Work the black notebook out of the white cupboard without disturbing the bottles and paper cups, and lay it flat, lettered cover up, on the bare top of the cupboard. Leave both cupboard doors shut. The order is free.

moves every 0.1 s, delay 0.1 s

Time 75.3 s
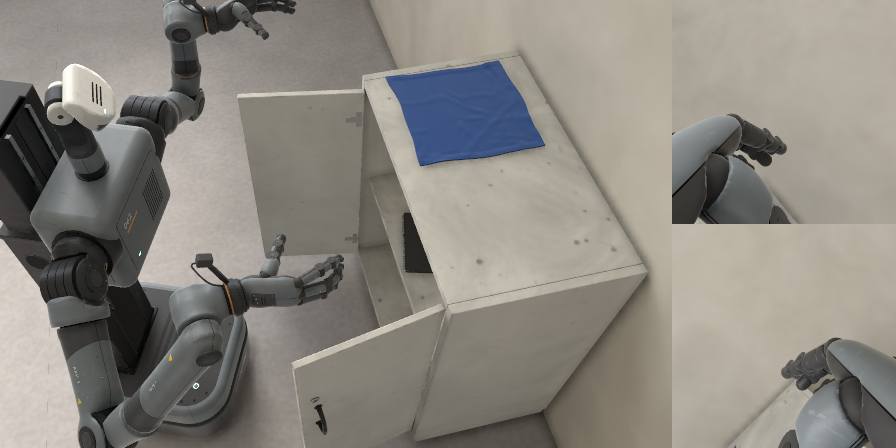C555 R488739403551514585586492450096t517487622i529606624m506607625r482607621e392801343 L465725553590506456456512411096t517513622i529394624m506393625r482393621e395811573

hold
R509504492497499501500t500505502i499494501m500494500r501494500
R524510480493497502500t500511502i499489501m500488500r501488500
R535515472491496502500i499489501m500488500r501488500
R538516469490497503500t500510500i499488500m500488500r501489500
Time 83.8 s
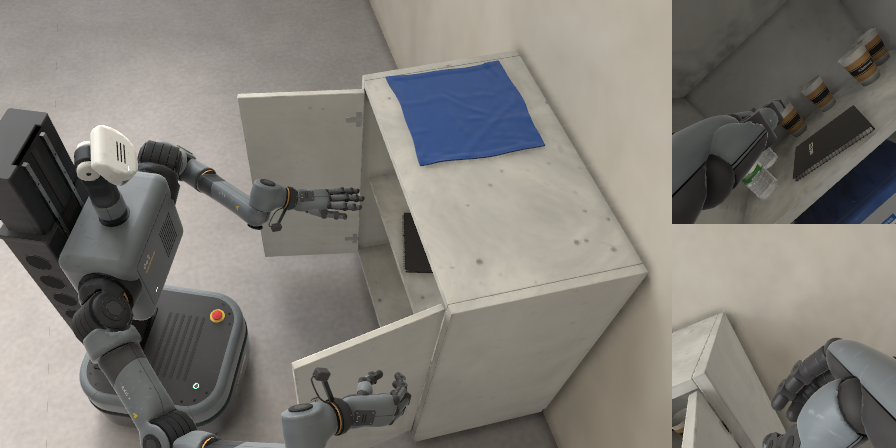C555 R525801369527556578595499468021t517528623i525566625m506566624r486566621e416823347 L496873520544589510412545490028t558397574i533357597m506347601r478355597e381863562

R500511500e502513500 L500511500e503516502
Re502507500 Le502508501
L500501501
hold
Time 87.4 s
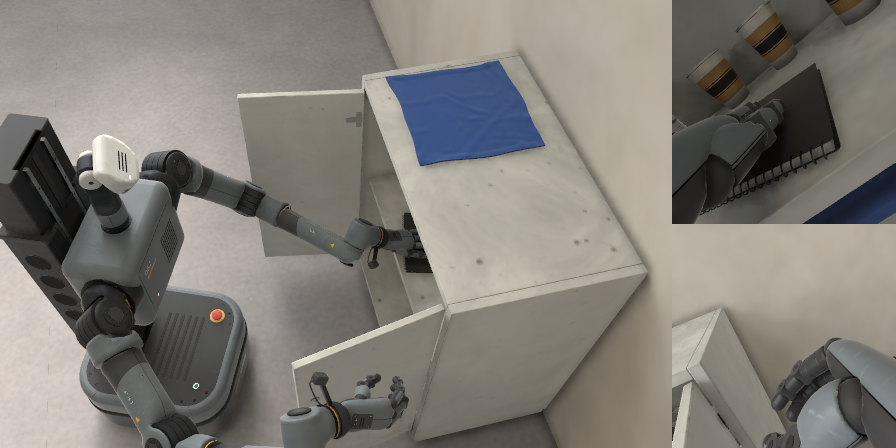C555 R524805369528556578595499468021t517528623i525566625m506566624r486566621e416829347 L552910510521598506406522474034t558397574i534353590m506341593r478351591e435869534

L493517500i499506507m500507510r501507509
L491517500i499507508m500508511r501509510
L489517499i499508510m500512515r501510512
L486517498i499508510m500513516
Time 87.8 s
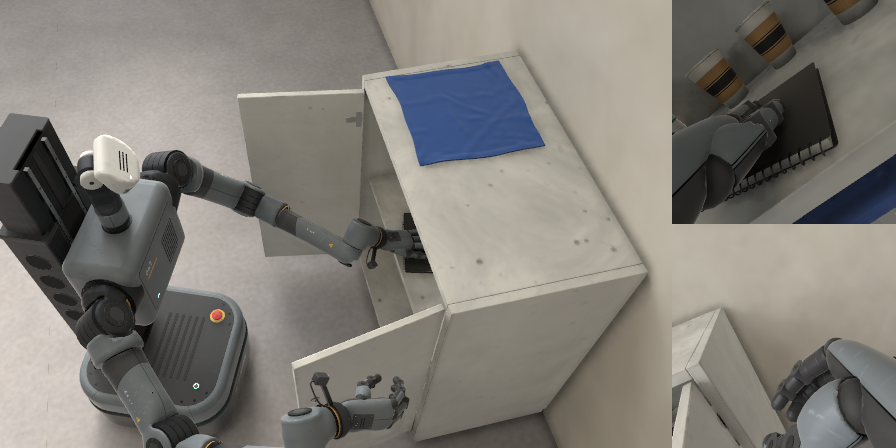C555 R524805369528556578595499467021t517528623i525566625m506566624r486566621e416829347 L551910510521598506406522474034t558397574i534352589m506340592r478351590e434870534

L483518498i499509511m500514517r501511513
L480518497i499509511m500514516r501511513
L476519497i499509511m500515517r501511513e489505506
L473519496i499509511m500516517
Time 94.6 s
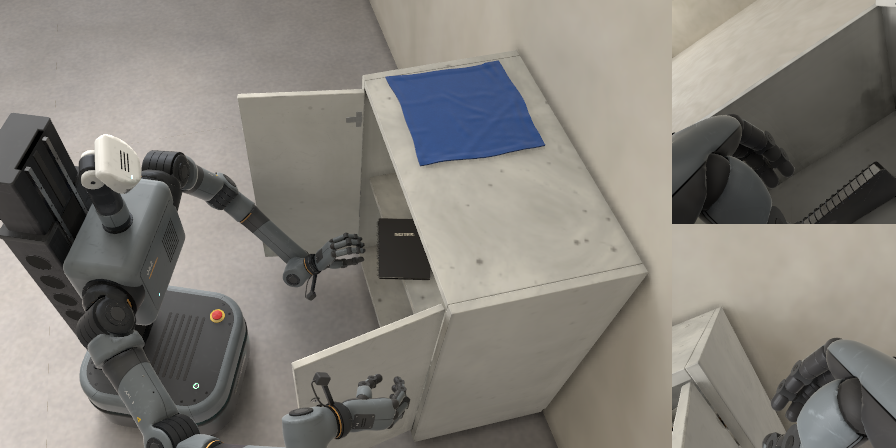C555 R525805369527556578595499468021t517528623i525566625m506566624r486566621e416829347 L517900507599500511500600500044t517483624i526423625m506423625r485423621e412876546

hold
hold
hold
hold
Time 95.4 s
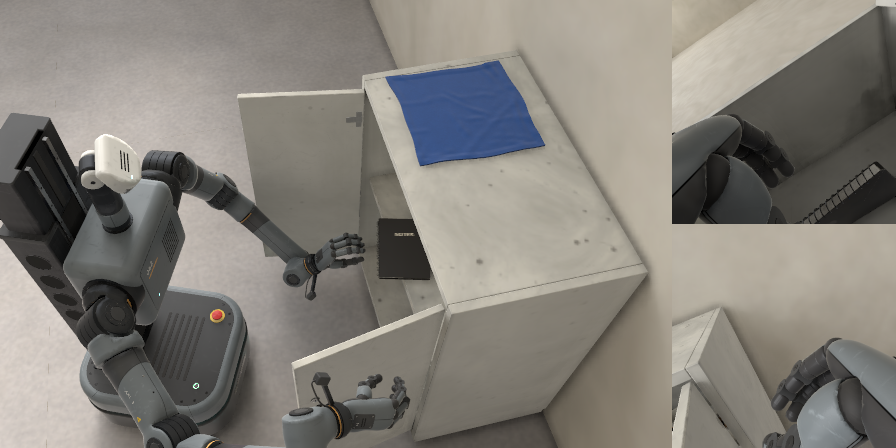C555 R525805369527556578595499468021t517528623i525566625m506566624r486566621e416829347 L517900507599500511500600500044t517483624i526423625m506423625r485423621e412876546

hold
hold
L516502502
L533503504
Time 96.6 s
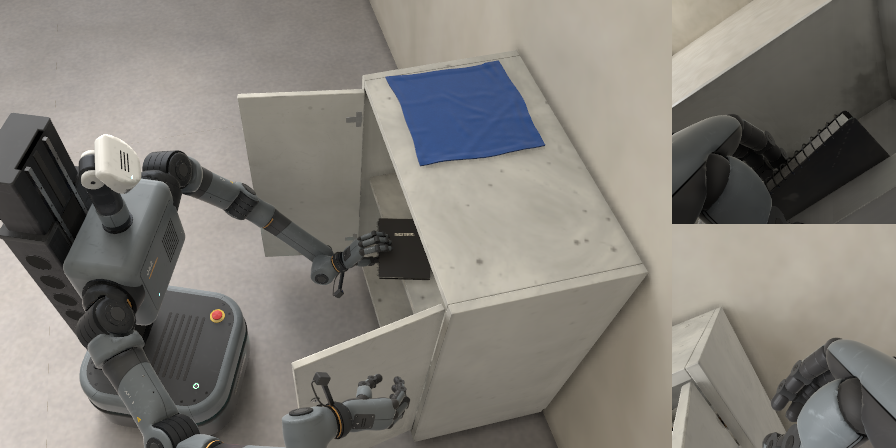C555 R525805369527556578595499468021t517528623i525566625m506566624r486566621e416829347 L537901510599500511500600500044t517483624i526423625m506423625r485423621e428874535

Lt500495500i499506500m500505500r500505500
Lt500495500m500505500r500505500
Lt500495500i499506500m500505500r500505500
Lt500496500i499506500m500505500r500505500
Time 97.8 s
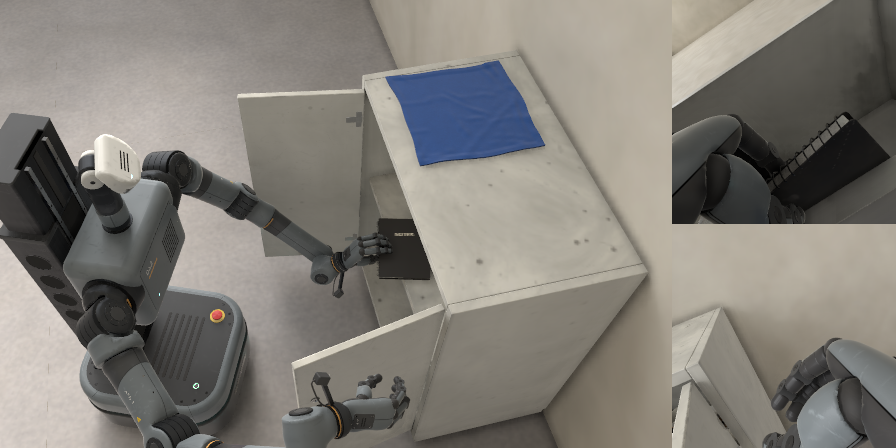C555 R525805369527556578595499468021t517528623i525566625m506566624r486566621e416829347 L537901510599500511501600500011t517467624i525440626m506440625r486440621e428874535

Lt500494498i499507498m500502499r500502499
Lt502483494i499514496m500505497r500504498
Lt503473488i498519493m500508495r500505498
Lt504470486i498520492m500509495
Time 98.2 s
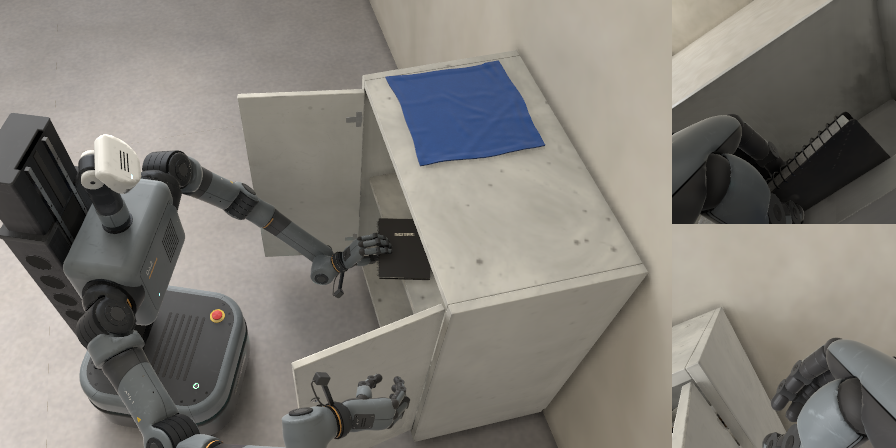C555 R525805369527556578595499468021t517528623i525566625m506566624r486566621e416829347 L537901510599499511501600500008t517465624i524442625m506441625r486441621e428873535

Lt504470486i498521491m500510495
Lm500510496
hold
hold
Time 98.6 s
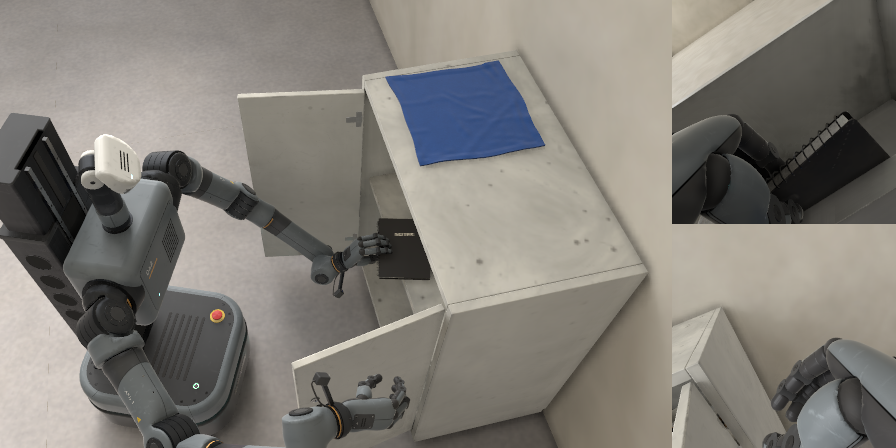C555 R525805369527556578595499468021t517528623i525566625m506566624r486566621e416829347 L537901510599499511501600500007t517465623i524442625m506441625r486441621e428873535

hold
L493492498500500497500
L485482496501500494500
L475474493501499494500
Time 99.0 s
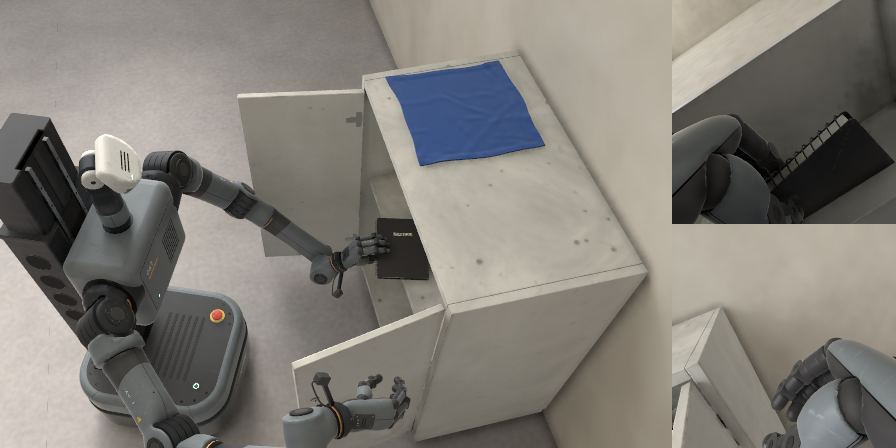C555 R525806369527556578595499468021t517528623i525566625m506566624r486566621e416829347 L535899509599497511503600500007t517466623i524443625m506442625r486442621e427874536

L467469491500498495500
L461467490500498496500
L459467489500497497500
L458467488500497498500
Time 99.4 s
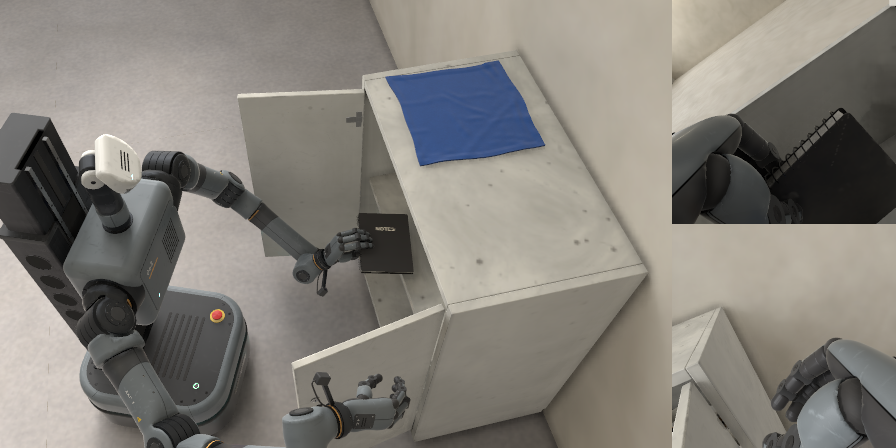C555 R525805369527556578595499468021t517528623i525566625m506566624r486566621e416829347 L521886506599492514508600501007t517465623i524442625m506442625r486442621e416874547

L462469489500498497500e473500514
L476480493500499497500
L492492498
hold
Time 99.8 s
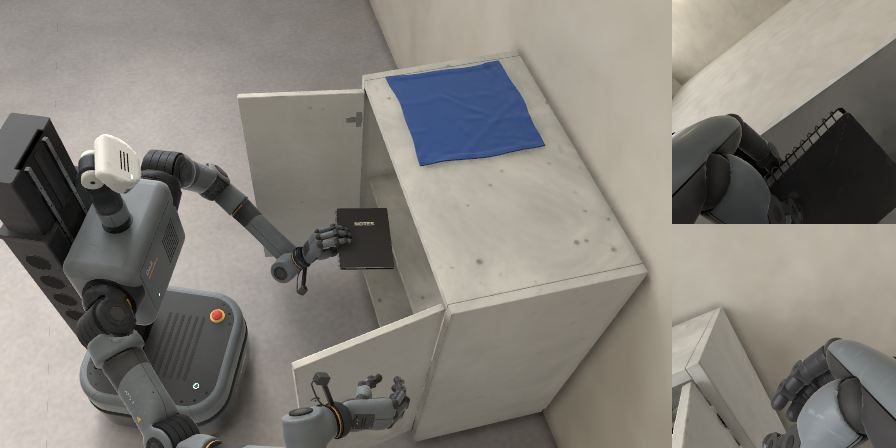C555 R525805369527556578595499468021t517528623i525566625m506566624r486566621e416829347 L507876502598490517509600502007t517465623i524442625m506442625r486442621e405874553

hold
hold
hold
hold
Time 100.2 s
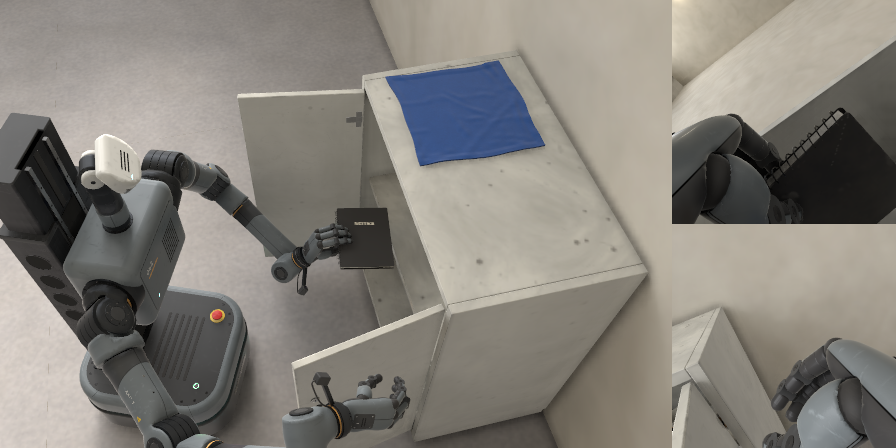C555 R525805369527556578595499468021t517528623i525566625m506566624r486566621e416829347 L508876502598490517510599502007t517465623i524442625m506442625r486442621e405874553

hold
hold
hold
hold
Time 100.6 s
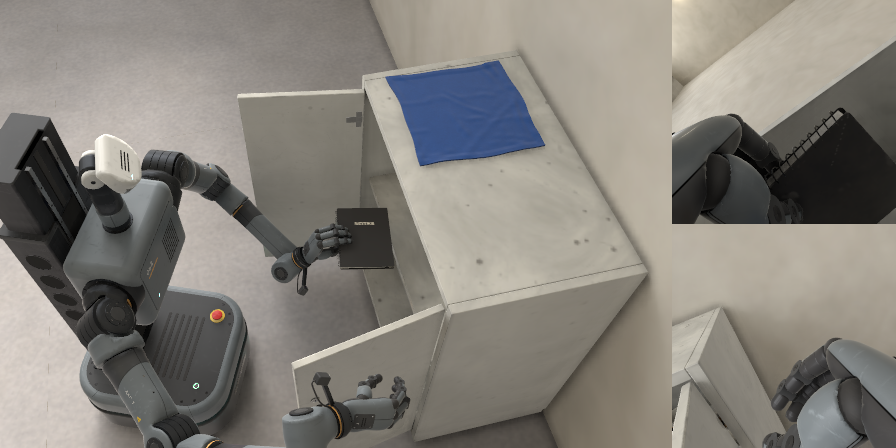C555 R525805369527556578595499467021t517528623i525566625m506566624r486566621e416829347 L508876502598490517510599502007t517465623i524442625m506442625r486442621e405874553

hold
hold
Lr500505498
hold
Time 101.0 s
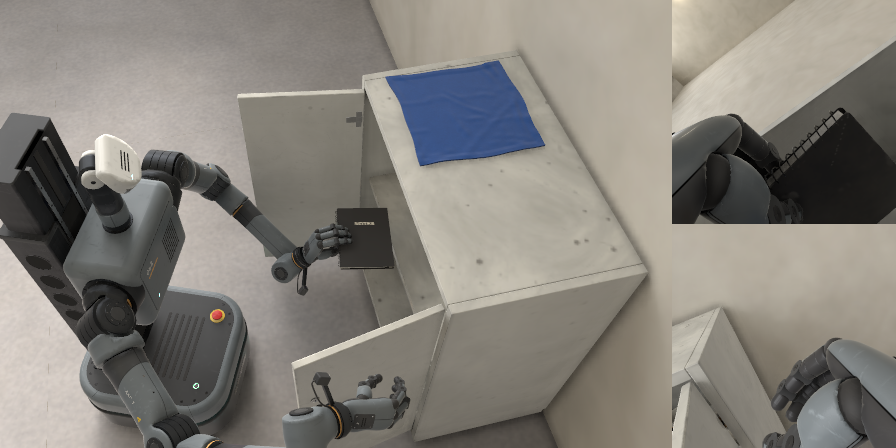C555 R525805369527556578595499467021t517528623i525566625m506566624r486566621e416829347 L508876502598490517510599502007t517465623i524442625m506442625r486442621e405874553

hold
L497485497
L493463493500500500500
L490449490500500501500
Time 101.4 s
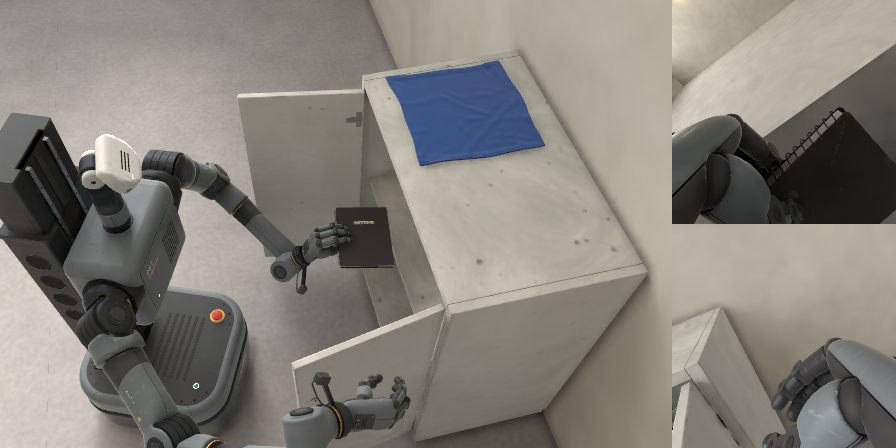C555 R525805369527556578595499468021t517528623i525566625m506566624r486566621e416829347 L507872501598490517510599502007t517465623i524442626m506442625r486442621e405874554

L489447490
L490446490500500500500
L490446490500500500500
L490446489
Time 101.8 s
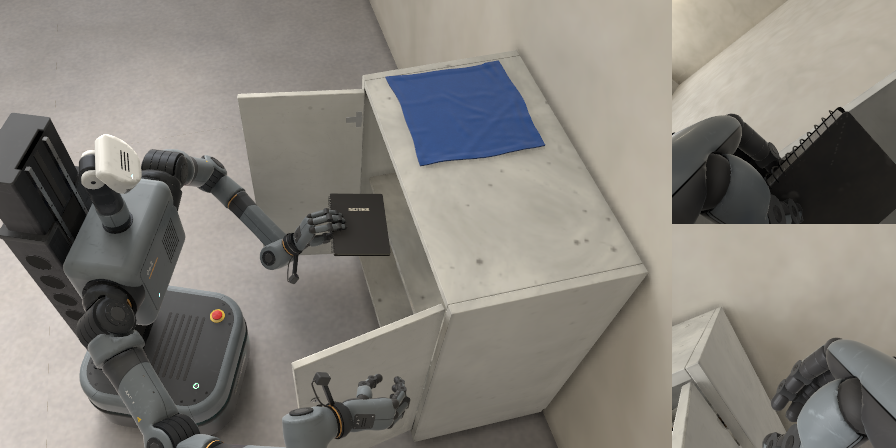C555 R525805369527556578595499468021t517528623i525566625m506566624r486566621e416829347 L502846496598492517508600501007t517465623i524442626m506442625r486442621e402871559

L490446489500500500500
L492447487
L495448485500499499500
L498450482
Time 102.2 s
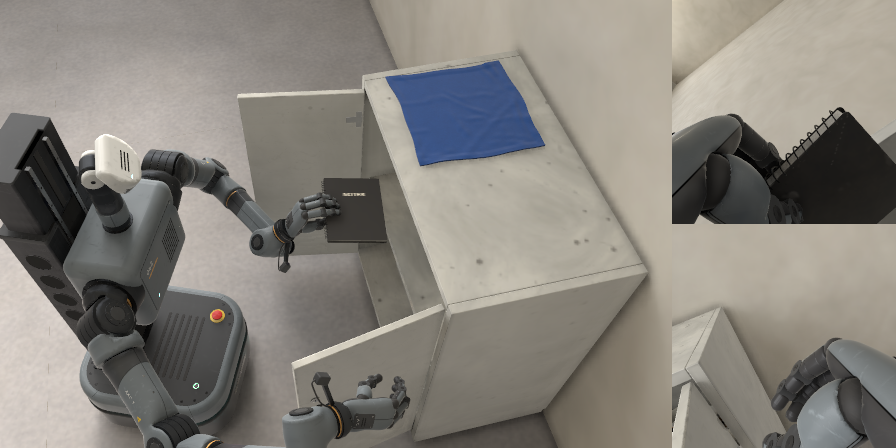C555 R525805369527556578595499468021t517528623i525566625m506566624r486566621e416829347 L499826491598493517507600501007t517465623i524442626m506442625r486442621e404872557

L499451479501499498500
L502452475501499498500
L505452472501498497500
L507453470501498497500
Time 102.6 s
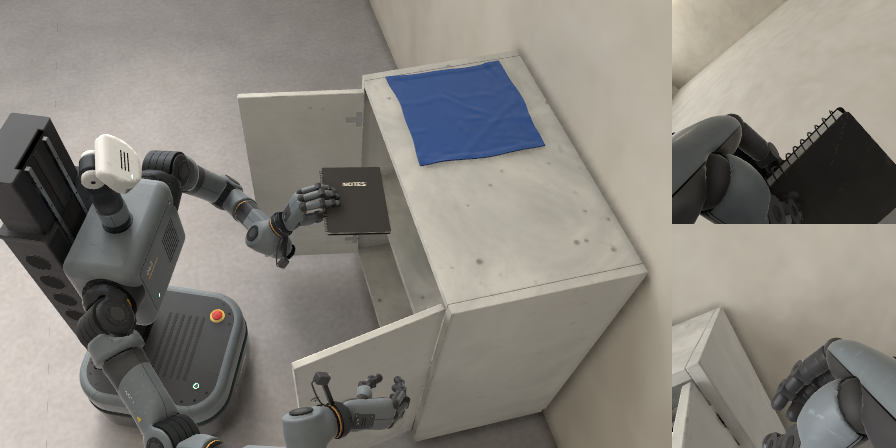C555 R525805369527556578595499467021t517528623i525566625m506566624r486566621e416829347 L499805482598492520508600502007t517465623i524442626m506442625r486442621e415876545

L508454470501498497500e542491458
L513462471e539486464
L522472473500499498500
L534485476501499498500
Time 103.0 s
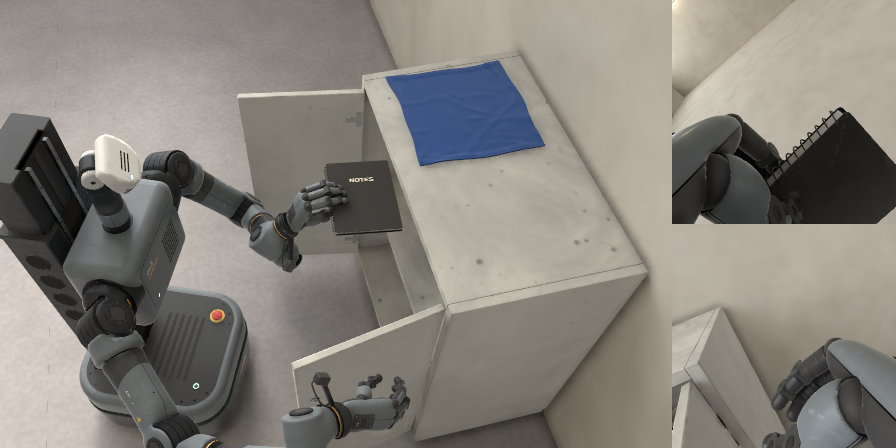C555 R525805369527556578595499467021t517528623i525566625m506566624r486566621e416829347 L506786468597489523511599502007t517465623i524442626m506442625r486442621e436871523

L544498479
L550505481
L552507482
L551507482
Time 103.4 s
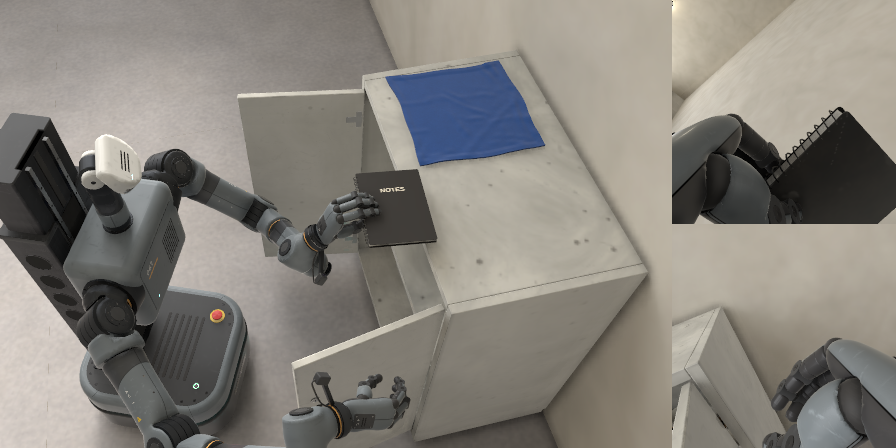C555 R525805369527556578595499467021t517528623i525566625m506566624r486566621e416829347 L524786460596488524512599503007t517465623i524442626m506442625r486442621e444865517

L550508482
L539512487500501501500
L524518493499500502500
L512519498499500504500
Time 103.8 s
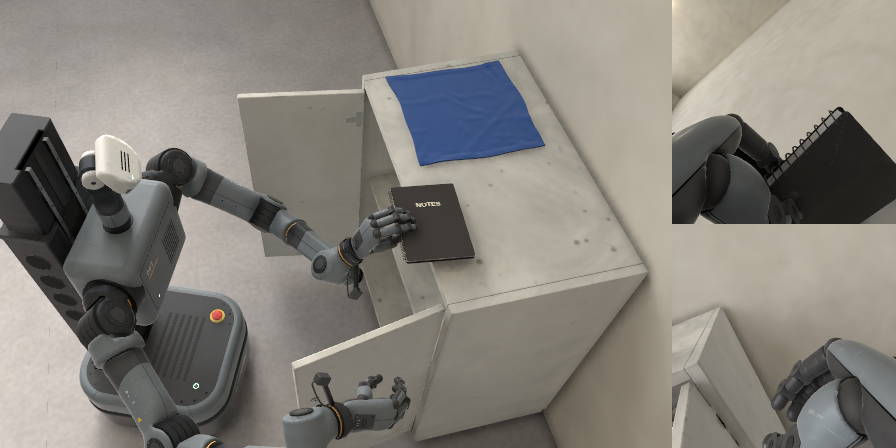C555 R525806369527556578595499467021t517528623i525566625m506566624r486566621e416829347 L542790453597489523510599503007t517465623i524442626m506442625r486442621e451856511

L504515500499501506500
L501509501499501505500
L500504501
hold
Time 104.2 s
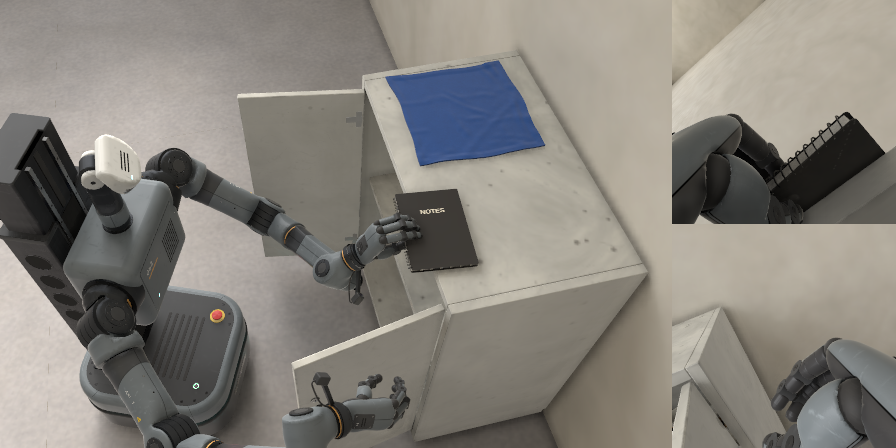C555 R525805369527556578595499468021t517528623i525566625m506566624r486566621e416829347 L544796453597496523504600501007t517466623i524443625m506442625r486442621e450858509

hold
hold
L500503500
L500505500
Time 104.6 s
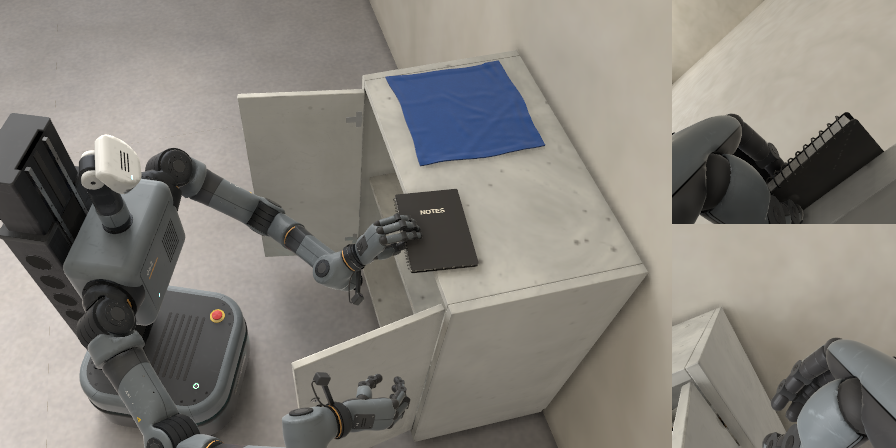C555 R525805369527556578595499468021t517528623i525566625m506566624r486566621e416829347 L544797453597496523504600501007t517466623i524443625m506442625r486442621e450858509

L500505500
Lt505471488m500510495
hold
hold
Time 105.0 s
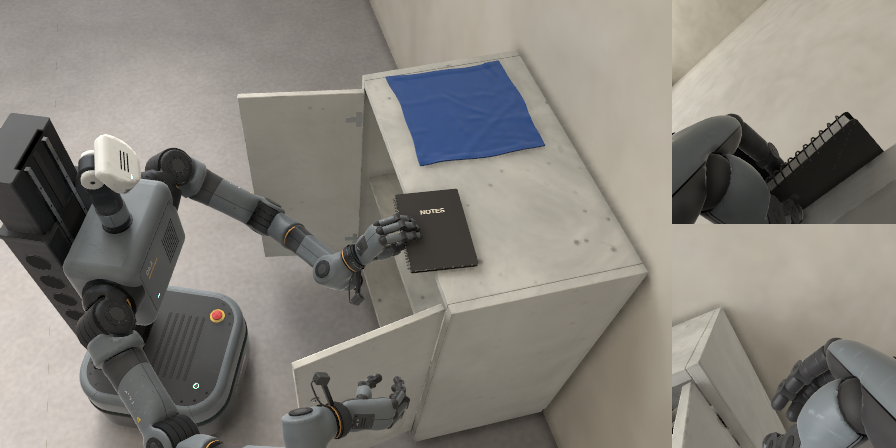C555 R525805369527556578595499468021t517528623i525566625m506566624r486566621e416829347 L544797453597495523504600501007t517465623i524442625m506442625r486442621e450858509

hold
hold
hold
hold
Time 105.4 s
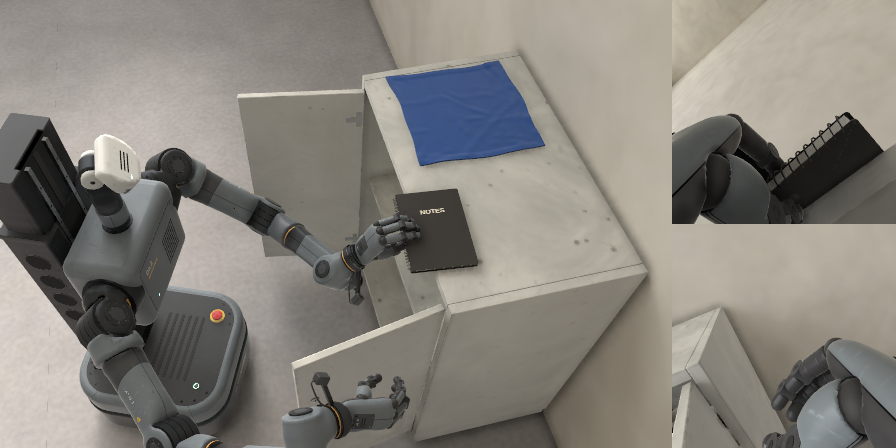C555 R525805369527556578595499468021t517528623i525566625m506566624r486566621e416829347 L544797453597495523504600501007t517465623i524442625m506442625r486442621e450858509

hold
hold
hold
hold
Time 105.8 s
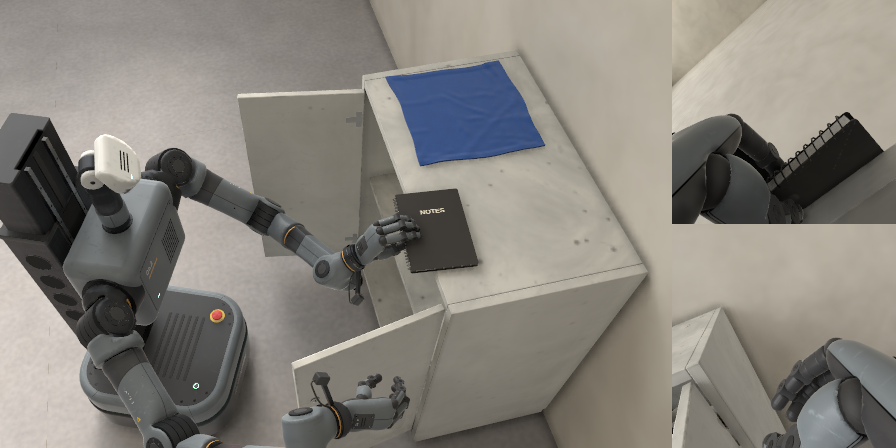C555 R525805369527556578595499468021t517528623i525566625m506566624r486566621e416829347 L544797453597495523504600501007t517465623i524442625m506442625r486442621e450858509

hold
hold
hold
hold
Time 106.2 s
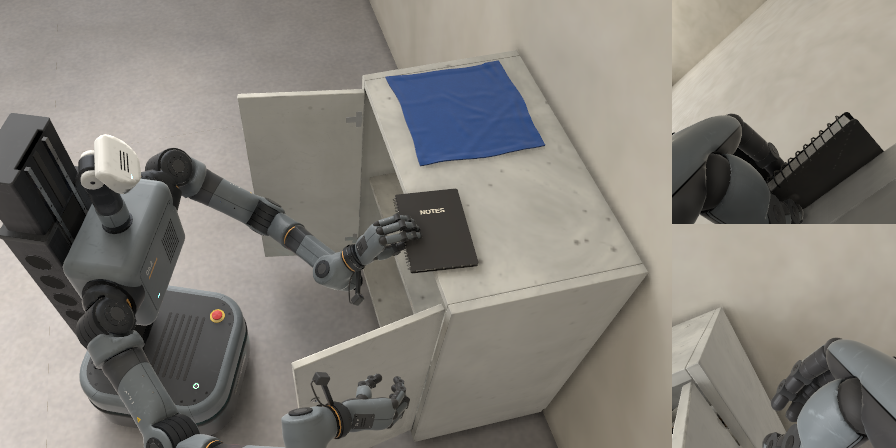C555 R525805369527556578595499468021t517528623i525566625m506566624r486566621e416829347 L544797453597495523504600501007t517465623i524442625m506442625r486442621e450858509

hold
hold
hold
hold
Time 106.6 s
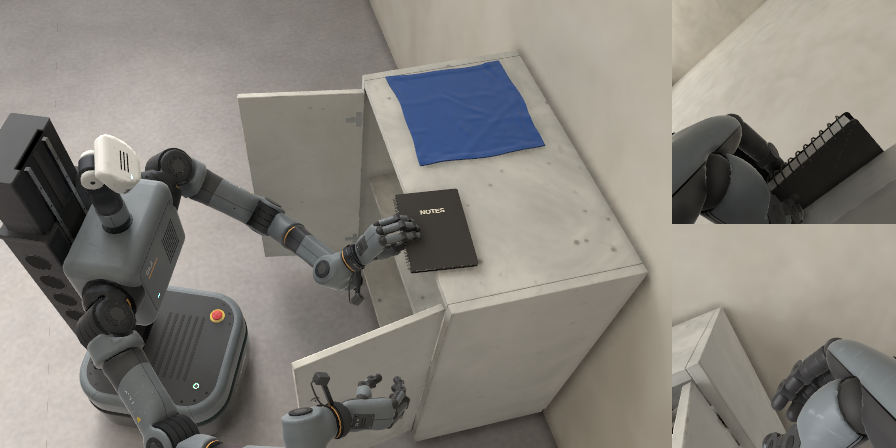C555 R525805369527556578595499468021t517528623i525566625m506566624r486566621e416829347 L544797453597495523504600501007t517465623i524442625m506442625r486442621e450858509

hold
hold
hold
hold
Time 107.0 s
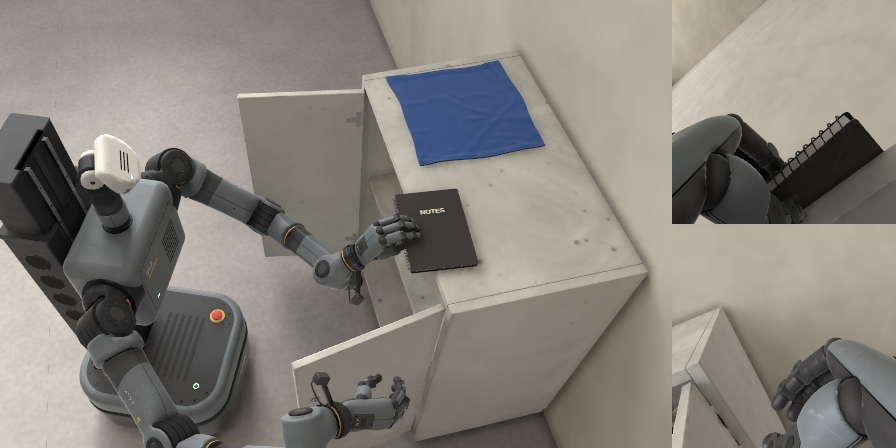C555 R525805369527556578595499468021t517528623i525566625m506566624r486566621e416829347 L544797453597495523504600501007t517465623i524442625m506442625r486442621e450858509

hold
hold
Lt505474489i499518493m500509495r500505498
Lt502488496i499508497m500504498r500502499
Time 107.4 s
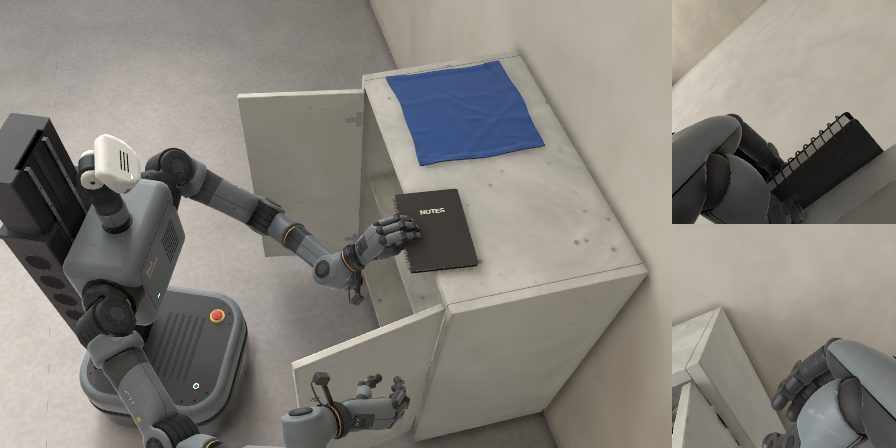C555 R525805369527556578595499468021t517528623i525566625m506566624r486566621e416829347 L544797453597495523504600501007t517465623i524442625m506442625r486442621e450858509

Lt500501500i500500499m500500501r500499500
Li500499500m500499500
Lt500502500i500499500m500499500r500499500
L501504500t500502500i500499500m500499499r500499500
